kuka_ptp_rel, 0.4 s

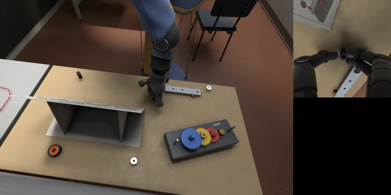R joints 8 119 -60 127 -33 -2 -32, 286 -702 848, 0 0 -100, -77 64 0, 21, tips 0 -22 159, 15 21 159, -15 21 160. Torso joints 720. Base. Camera 465 -1059 1472, -29 45 -85, 80 59 4

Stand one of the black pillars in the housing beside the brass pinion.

PTP_REL {A1 -0.05, A2 -0.14, A3 0.07, A4 -0.02, A5 -0.06, A6 -0.11, A7 0.05}
GRIP(19.9)
SET_thumb({thumb_x 0.0, thumb_y 3.1, thumb_z -0.1})
SET_index({index_x 0.0, index_y -1.6, index_z 0.4})
SET_middle({middle_x 0.0, middle_y -2.1, middle_z 0.4})
